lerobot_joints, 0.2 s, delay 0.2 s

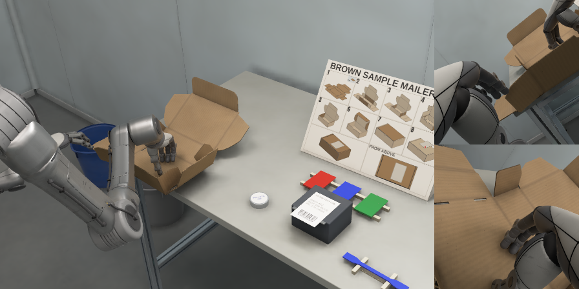R joints 20 13 -42 96 12 -66 19, 587 -27 819, 0 0 -100, 85 53 0, 47, tips 13 19 134, 25 82 135, 7 83 135, -11 83 131. L joints -30 8 -30 117 -49 -29 48, 412 171 852, 50 0 -87, -87 1 -50, 94, tips 10 4 134, 25 -105 136, 6 -107 135, -11 -105 131. Torso joints 832. Base. Camera -249 -1177 1846, 56 60 -57, 69 -72 -8
{"right_j1.pos": 20.5, "right_j2.pos": 13.1, "right_j3.pos": -42.1, "right_j4.pos": 96.1, "right_j5.pos": 11.8, "right_j6.pos": -65.9, "right_j7.pos": 19.1, "right_grip.pos": 45, "right_thumb_x.pos": 13.4, "right_thumb_y.pos": 19.2, "right_thumb_z.pos": 134.1, "right_index_x.pos": 25.0, "right_index_y.pos": 82.3, "right_index_z.pos": 135.2, "right_middle_x.pos": 6.9, "right_middle_y.pos": 82.9, "right_middle_z.pos": 135.2, "right_ring_x.pos": -11.3, "right_ring_y.pos": 83.0, "right_ring_z.pos": 131.3, "left_j1.pos": -30.3, "left_j2.pos": 8.3, "left_j3.pos": -29.6, "left_j4.pos": 117.3, "left_j5.pos": -49.1, "left_j6.pos": -29.1, "left_j7.pos": 48.1, "left_grip.pos": 91, "left_thumb_x.pos": 9.6, "left_thumb_y.pos": 4.2, "left_thumb_z.pos": 134.3, "left_index_x.pos": 24.6, "left_index_y.pos": -105.4, "left_index_z.pos": 135.9, "left_middle_x.pos": 6.4, "left_middle_y.pos": -107.3, "left_middle_z.pos": 135.3, "left_ring_x.pos": -11.5, "left_ring_y.pos": -105.2, "left_ring_z.pos": 131.2, "t1.pos": 832.1, "forward.pos": 0.0, "left.pos": 0.0, "turn_left.pos": 0.0}

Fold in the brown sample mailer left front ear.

{"right_j1.pos": 20.3, "right_j2.pos": 12.9, "right_j3.pos": -42.3, "right_j4.pos": 94.9, "right_j5.pos": 11.7, "right_j6.pos": -65.0, "right_j7.pos": 19.0, "right_grip.pos": 49, "right_thumb_x.pos": 13.3, "right_thumb_y.pos": 19.5, "right_thumb_z.pos": 134.4, "right_index_x.pos": 25.6, "right_index_y.pos": 87.8, "right_index_z.pos": 135.4, "right_middle_x.pos": 6.4, "right_middle_y.pos": 83.9, "right_middle_z.pos": 136.1, "right_ring_x.pos": -11.2, "right_ring_y.pos": 82.3, "right_ring_z.pos": 131.3, "left_j1.pos": -28.8, "left_j2.pos": 8.7, "left_j3.pos": -27.1, "left_j4.pos": 107.5, "left_j5.pos": -59.6, "left_j6.pos": -22.5, "left_j7.pos": 62.0, "left_grip.pos": 63, "left_thumb_x.pos": 12.5, "left_thumb_y.pos": -10.5, "left_thumb_z.pos": 134.2, "left_index_x.pos": 24.5, "left_index_y.pos": -89.7, "left_index_z.pos": 135.6, "left_middle_x.pos": 6.4, "left_middle_y.pos": -90.0, "left_middle_z.pos": 135.3, "left_ring_x.pos": -11.4, "left_ring_y.pos": -92.1, "left_ring_z.pos": 131.3, "t1.pos": 831.4, "forward.pos": 0.0, "left.pos": 0.0, "turn_left.pos": 0.0}
